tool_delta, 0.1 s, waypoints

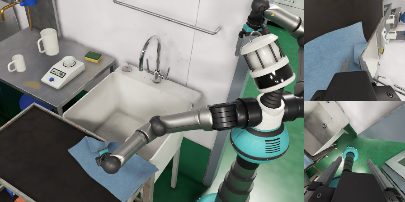R 464 785 1189, 0 100 0, 97 0 24, 80. L -179 1146 873, -30 63 71, -32 -77 55, 27. Camera 2072, 3 68 73, 100 -4 0

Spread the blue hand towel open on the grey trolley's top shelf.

R500500500 L488501502493508478496
